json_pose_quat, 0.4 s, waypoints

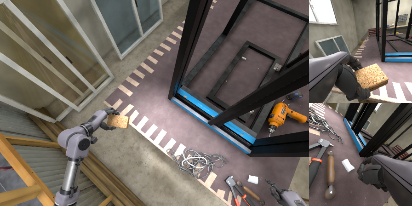R 24 -631 54, 9 1 -100, 99 13 9, 0, tips 33 78 95, 26 111 121, 5 40 64, -11 38 58, -27 36 54. L 395 206 197, 7 -51 -86, -97 18 -18, 57, tips 15 -10 125, 24 -82 125, 5 -82 126, -14 -82 122, -34 -76 110. Base. Camera 216 -1 908, 36 0 -93, -1 -100 0
{"right": {"position": [0.024, -0.631, 0.054], "rotation": [0.031, 0.659, 0.751, 0.031], "gripper": 0.000, "thumb": [0.033, 0.078, 0.095], "index": [0.026, 0.111, 0.121], "middle": [0.005, 0.040, 0.064], "ring": [-0.011, 0.038, 0.058], "little": [-0.027, 0.036, 0.054]}, "left": {"position": [0.395, 0.206, 0.197], "rotation": [0.138, 0.599, -0.754, 0.230], "gripper": 0.057, "thumb": [0.015, -0.010, 0.125], "index": [0.024, -0.082, 0.125], "middle": [0.005, -0.082, 0.126], "ring": [-0.014, -0.082, 0.122], "little": [-0.034, -0.076, 0.110]}, "base": [0.000, 0.000, 0.000]}

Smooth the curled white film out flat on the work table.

{"right": {"thumb": [0.034, 0.079, 0.095], "middle": [0.005, 0.040, 0.063]}, "left": {"position": [0.371, 0.230, 0.177], "rotation": [0.163, 0.627, -0.748, 0.143], "gripper": 0.042, "thumb": [0.016, -0.028, 0.123], "index": [0.024, -0.071, 0.124], "middle": [0.005, -0.077, 0.124], "ring": [-0.015, -0.080, 0.121], "little": [-0.035, -0.076, 0.110]}}
